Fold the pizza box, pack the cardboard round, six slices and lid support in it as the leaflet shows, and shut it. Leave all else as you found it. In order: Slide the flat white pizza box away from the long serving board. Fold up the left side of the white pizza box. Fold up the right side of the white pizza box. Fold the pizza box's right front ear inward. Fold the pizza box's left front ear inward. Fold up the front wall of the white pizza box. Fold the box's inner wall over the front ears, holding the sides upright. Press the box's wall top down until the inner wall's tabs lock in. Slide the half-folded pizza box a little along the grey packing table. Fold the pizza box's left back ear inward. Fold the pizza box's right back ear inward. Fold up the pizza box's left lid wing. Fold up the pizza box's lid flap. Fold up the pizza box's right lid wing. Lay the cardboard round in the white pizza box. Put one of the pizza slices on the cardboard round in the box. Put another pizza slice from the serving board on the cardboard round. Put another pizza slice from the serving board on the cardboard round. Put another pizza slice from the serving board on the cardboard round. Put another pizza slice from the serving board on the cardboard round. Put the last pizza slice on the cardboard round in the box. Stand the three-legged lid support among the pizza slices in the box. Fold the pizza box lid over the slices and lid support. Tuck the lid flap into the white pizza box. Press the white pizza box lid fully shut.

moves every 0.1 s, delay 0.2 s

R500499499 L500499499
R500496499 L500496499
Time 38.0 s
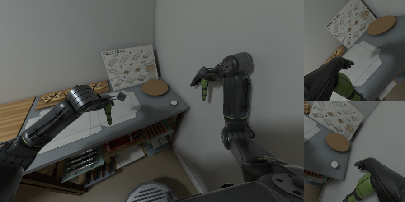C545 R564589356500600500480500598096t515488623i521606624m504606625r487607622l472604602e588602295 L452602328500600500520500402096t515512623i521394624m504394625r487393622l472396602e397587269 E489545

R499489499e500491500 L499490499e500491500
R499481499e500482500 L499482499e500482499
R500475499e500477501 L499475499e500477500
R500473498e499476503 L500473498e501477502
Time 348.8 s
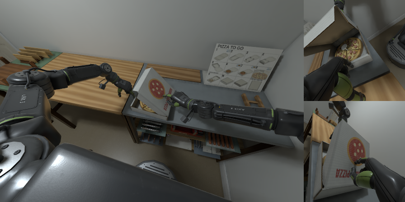C553 R533631342475591533444459572012t529549620i522610622m506541567r490538560l478538555e615563270 L459640363495600500401495509057t515502625i515403624m506456574r490460566l479461560e403562308 E517553

Rt491468495i498498501 Li500499501
Ri497498501r500500502l500500501 Li500500501
Ri496497501l500500501
Rr500501501 Li500501500
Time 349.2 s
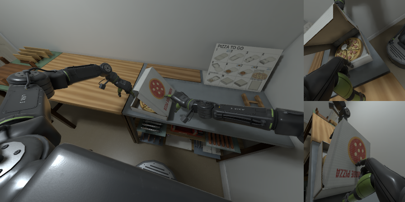C553 R533631342475591533444459572071t516490623i517607623m506544574r490539564l479538558e615563271 L459640363495600500401495509058t515502625i515402625m506456574r490460566l479461560e403562308 E517553

Rr500501501l501501501
Rr500501501 Li500501500
Rr500501501l500501501
Rr500501501
hold
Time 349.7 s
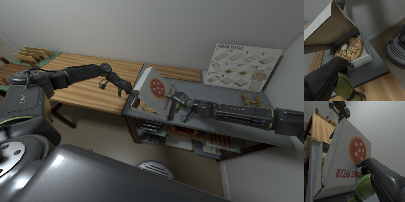C553 R533631342475591533444459572072t516488623i514605624m507544574r490540566l478539560e615563271 L459640363495600500401495509057t515502625i515404626m506456574r490460566l479461560e403562308 E517553

Ri501499500
hold
R498500504501496501500
R493500511502490502500
R490501514502487502500i502501500
R489502513502488502500
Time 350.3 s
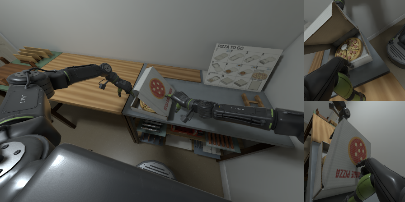C553 R532631343473591533441458569071t516488623i514604624m507544574r490540566l478539560e614564271 L459640363495600500401495509057t515502625i515404626m506456574r490460566l479461560e403562308 E517553

R489504509501490501500
R489505504501491500500
R492505500500494499500i501499500 L499495505500499497500
R496503499499498499500i501497501 L497489515500498494500
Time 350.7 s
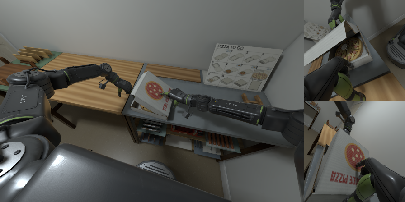C553 R526633348465589529431455557071t516488623i515605624m507544574r490540566l478539560e609568275 L459640363495600500401495509057t515502625i515404626m506456574r490460566l479461560e403562308 E517553

R499501500499500499500i501496501 L495484517499497491500
R500501500499500498500i501495501 L495480514499498488500
R501500500499500498500i501494502 L497478508500499487500
R501500499499500499500i501494502 L501478501500499487500e497499498
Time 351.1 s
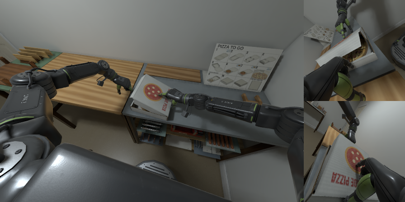C553 R525634349466590527429456555071t516488623i516603624m507544574r490540566l478539560e607567277 L458635369506600499400506505057t515502625i515404626m506456574r490460566l479461560e404564308 E517553

R501501499499500499500i500493502 L508480496499500490500
R501501499499500498500i500493502 L515484494
R501501500499500498500i500494501 L515495494500500499500
R500502499499500498500i500495501 L510509496
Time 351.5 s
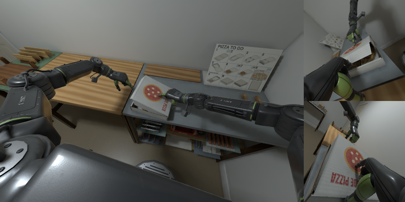C553 R525635349468591526428459556068t516488623i516598626m507544574r490540566l478539560e606565278 L461626369522597499403522505057t515502625i515404626m506456574r490460566l479461560e403563307 E517553

R500502499498500498500 L506516496
R499501500498500498500 L506516497
R499501499499500498500 L507514496
R500501499499500498500 L507512496i501498499
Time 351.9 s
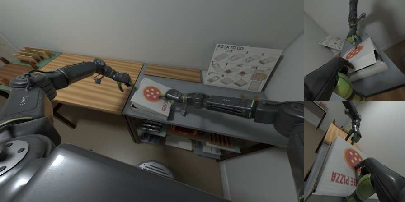C553 R525636349470592524427462556066t516488623i516594626m507544574r490540566l478539560e604563280 L464631368523597499403523505056t515502625i514405626m506456574r490460566l479461560e404566308 E517553

R500502499498500498500i500504499 L505510496i501497499
R499502499498500498500i499507499 L503511497i501495499
R499504499497500497500t500502501i499509498 L499509498i501492499
R498506501497500496500 L496504499i502491499
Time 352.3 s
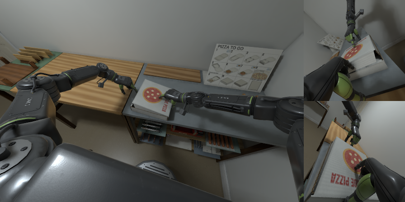C553 R525637349473594522426465557067t515487622i516595626m507544574r490540566l478539560e603560282 L465636368523597499403523504054t515502625i514410626m506456574r490460566l479461560e405569308 E517553

R499505501497500496500 L495500501i502493499
Rt500501500i500504498 L497498500i501495499
Ri500505498 Li500497499
Ri500506497
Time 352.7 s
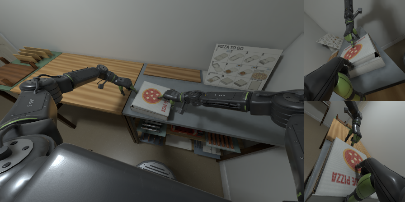C553 R524639349477596518424471558070t515487623i515600625m507544574r490540566l478539560e599557284 L464638368523597499403523505058t515502625i516402625m506456574r490460566l479461560e406569308 E517553

Li499500500
Ri500507497
Li499501500
Ri499507497 Li500502501
